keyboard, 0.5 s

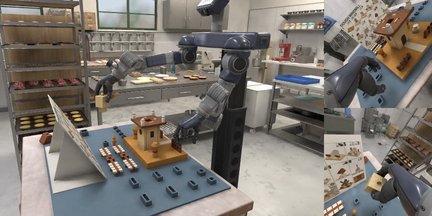R -291 309 1190, -13 96 -23, -87 -1 49, 43, tips 14 18 124, 24 76 125, 6 76 125, -10 43 56, -22 41 51. L 109 426 953, 0 100 0, 99 0 13, 48, tips 15 -15 124, 24 -78 125, 6 -78 125, -10 -40 66, -21 -39 60. Base. Camera 1448, 0 28 96, 100 -1 0

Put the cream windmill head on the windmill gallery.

R> d99 r28 s48 e13 x15 thumb 0 -3 1 L> s1 x1
